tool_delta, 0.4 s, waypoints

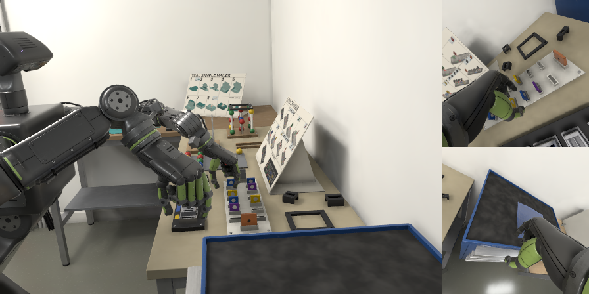R -83 317 654, 0 100 1, 94 0 -33, 36, tips 15 12 124, 15 81 125, 7 44 74, -10 40 66, -21 39 60. L -12 472 1144, -1 100 0, -100 -1 -2, 25, tips 15 -19 124, 15 -75 126, 6 -43 74, -10 -40 65, -21 -39 59. Base. Camera 558, -2 29 96, 100 6 0

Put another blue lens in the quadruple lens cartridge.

R500500500500500500501t500500500i500500500m500500499r500500500l500500500 L498477541501500500500t500501500i500501500m500500500r500500501l501500500 B500500500
